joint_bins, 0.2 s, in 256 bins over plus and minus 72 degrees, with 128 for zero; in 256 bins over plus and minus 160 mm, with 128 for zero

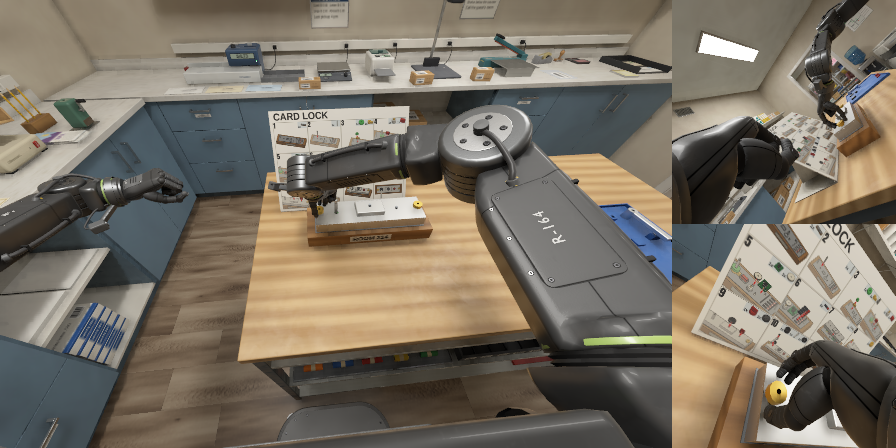R joints 101 5 -119 79 67 -70 104, 602 1 98, 0 0 -100, 93 -37 -1, 35, tips 13 16 104, 20 63 106, 5 63 105, -8 33 53, -18 33 49. L joints 78 59 -92 56 -4 68 76, 598 321 170, 29 -62 -73, -24 69 -68, 0, tips 29 -54 85, 17 -35 54, 4 -34 54, -8 -32 49, -19 -32 46. Torso joints 785. Base. Head -5 48. Camera 133 -4 553, 66 -6 -75, -9 -100 0

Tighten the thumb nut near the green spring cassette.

128 131 128 132 125 134 122 111 128 128 128 128 128 128 128 128 128 128 128 129 128 128 128 128 128 128 128 128 128 128 0 128 128 128 128 128 128 128 128 128 128 128 128 128 128 128 128 128 128 128 128 128
